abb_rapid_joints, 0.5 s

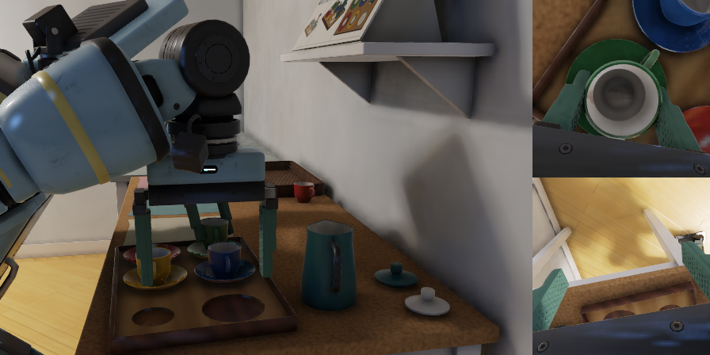R joints 154 88 -93 104 -82 116 -73, 392 -531 181, 0 0 -100, -100 0 0, 110. L joints 118 23 -80 118 74 -78 33, 446 -31 61, 20 -38 -91, -89 -46 0, 58. Torso joints 280. Base. Camera 352 -1037 378, 19 96 -20, 98 -20 0
T_ROB_R: MoveAbsJ [154.3,88.3,-92.9,103.9,-82.4,115.6,-72.6], vmax, fine, tool0;
T_ROB_R: g_MoveTo 110.0;
T_ROB_L: MoveAbsJ [118.0,22.6,-80.5,118.3,74.1,-77.8,32.7], vmax, fine, tool0;
T_ROB_L: g_MoveTo 57.7;
Set_torso [280.4];
Set_base [0.0,0.0,0.0];

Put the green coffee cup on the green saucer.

T_ROB_L: MoveAbsJ [116.9,22.7,-81.3,118.2,72.7,-77.1,32.5], vmax, fine, tool0;
T_ROB_L: g_MoveTo 52.9;
Set_base [-0.2,-0.1,0.0];
